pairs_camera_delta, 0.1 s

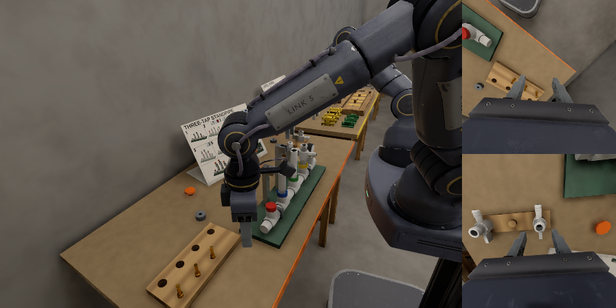R 308 -102 1273, 9 89 44, -55 42 -72, 52. L 34 164 530, 9 89 45, -4 46 -89, 55. Base. Camera 628, -9 -89 -45

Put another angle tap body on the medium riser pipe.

R: position x=+1 y=+9 z=+5 rotation rx=+0.3 ry=-0.1 rz=+0.1 | L: position x=+0 y=+0 z=+0 | base forward=+0 left=+0 turn_left=+0.0
